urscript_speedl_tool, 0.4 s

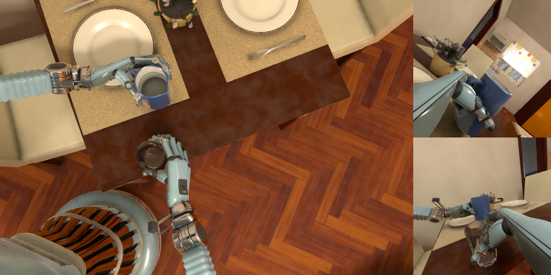R -147 1087 81, -75 61 26, 24 -12 96, 69, tips 16 45 129, 25 132 127, 7 130 127, -11 126 122, -28 129 106. L -143 1050 265, 68 18 -72, -73 4 -68, 90, tips 16 -38 128, 24 -143 128, 6 -144 127, -12 -143 122, -28 -142 106. Camera 1148, 0 99 12, 100 0 0

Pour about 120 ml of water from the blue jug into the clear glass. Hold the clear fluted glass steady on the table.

speedl(in_tool([0.000, 0.000, 0.000, 0.00, 0.00, 0.00]), a=5) # right
rq_move(127) # right
set_thumb([0.000, 0.000, 0.000]) # right
set_index([0.000, 0.000, 0.000]) # right
set_middle([0.000, 0.000, 0.000]) # right
set_ring([0.000, 0.000, 0.000]) # right
set_little([0.000, 0.000, 0.000]) # right
speedl(in_tool([0.018, 0.172, -0.014, -0.35, -0.32, 0.01]), a=5) # left
rq_move(78) # left
set_thumb([0.000, 0.000, 0.000]) # left
set_index([0.000, 0.000, 0.000]) # left
set_middle([0.000, 0.000, 0.000]) # left
set_ring([0.000, 0.000, 0.000]) # left
set_little([0.000, 0.000, 0.000]) # left
